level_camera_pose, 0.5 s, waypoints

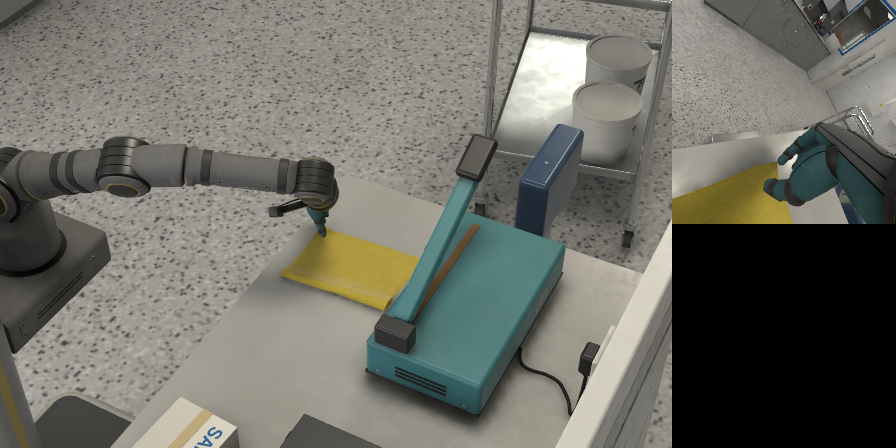R -56 1361 1522, 12 99 -2, -3 3 100, 12, tips 13 23 104, 13 58 105, 6 36 62. Camera 2288, -2 67 75, 100 2 0
R486840630512599498497503600012t500500500i500500500m500500500

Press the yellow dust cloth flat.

R481823628500600500526500597057t500467499i500530499
